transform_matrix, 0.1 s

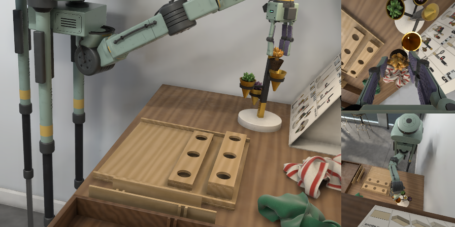R 842 4 307, 6 -7 -100, 78 63 0, 45. Base. Camera 771 -1388 619, -17 91 -39, 97 22 9
matrix: -0.629 0.775 0.059 0.842 0.772 0.632 -0.072 0.004 -0.093 0.000 -0.996 0.307; gripper: 0.045
base: 0.000 0.000 0.000

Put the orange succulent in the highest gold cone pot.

matrix: -0.630 0.774 0.063 0.851 0.771 0.633 -0.073 0.037 -0.097 0.003 -0.995 0.304; gripper: 0.041
